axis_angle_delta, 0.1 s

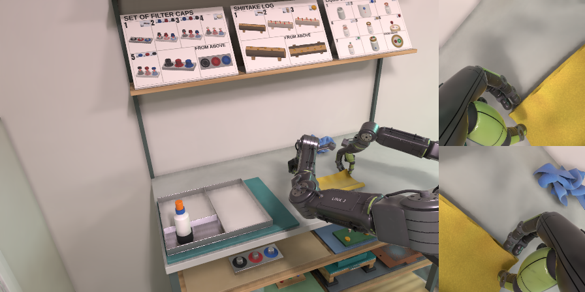R 646 -107 43, -12 -1 -99, 99 9 -12, 28, tips 14 25 124, 24 68 125, 6 68 125, -10 40 66, -21 39 60. L 652 108 42, -12 2 -99, -98 16 12, 28, tips 15 -25 124, 24 -68 125, 6 -68 125, -10 -40 66, -21 -39 60. Base. Camera -258 694 699, 88 -23 -41, -28 -95 -9

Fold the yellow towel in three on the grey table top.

right position: 0.2 0.0 0.9; rotation: 0.27 -0.96 0.00 2.0; gripper: 2.8; thumb: 0.0 0.0 0.0; index: 0.0 0.0 0.0; middle: 0.0 0.0 0.0; ring: 0.0 0.0 0.0; little: 0.1 0.1 -0.1
left position: 0.2 -0.1 0.9; rotation: -0.08 -1.00 0.00 1.7; gripper: 2.7; thumb: 0.0 -0.1 0.0; index: 0.0 0.0 0.0; middle: 0.0 0.0 0.0; ring: 0.0 0.0 0.0; little: 0.0 0.0 0.0
base: 0.0 0.0 0.0
